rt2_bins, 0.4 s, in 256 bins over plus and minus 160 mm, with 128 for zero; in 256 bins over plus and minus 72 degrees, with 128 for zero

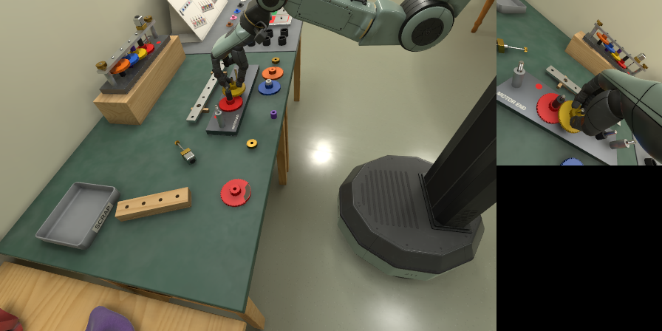R 688 40 885, 5 0 -100, 100 -2 5, 14, tips 19 39 149, 31 73 150, 8 72 150, -13 52 68. Base. Camera 448 664 1310, 24 -58 -78, -97 -20 -15

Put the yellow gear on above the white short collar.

0 128 129 124 128 128 128 255 128 128 128 128 128 128 128 128 128 128 128 128 128 128 128
